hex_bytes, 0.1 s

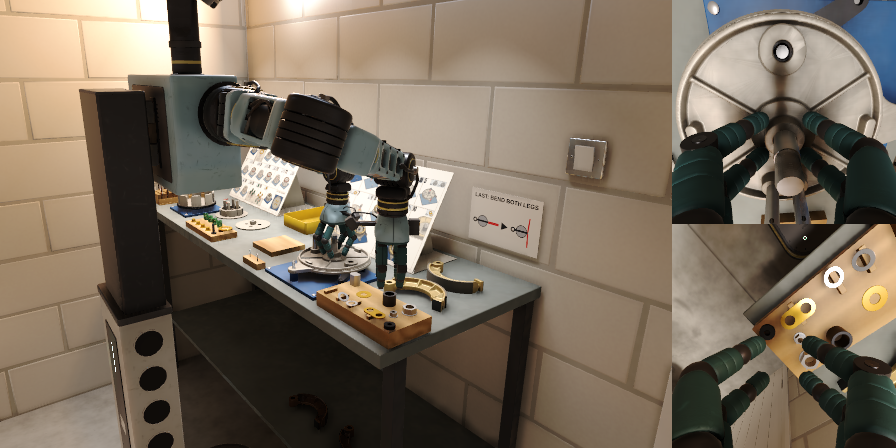R 108 392 934, -1 100 0, 3 0 100, 30, tips 19 -23 131, 19 23 131, -19 22 130, -19 -22 130. L -3 463 1292, -5 100 -3, -80 -6 -59, 28, tips 19 24 131, 19 -21 131, -19 -22 131, -19 22 131. Base. Camera 527, 0 29 96, 100 0 0

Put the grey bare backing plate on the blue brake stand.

7C07BE8A380D7FD8AAB938007EA80F80082B80B8008288108007D8810800800800800800800AAA7FB7E47FE8008008008008008008007EC7FC800800800
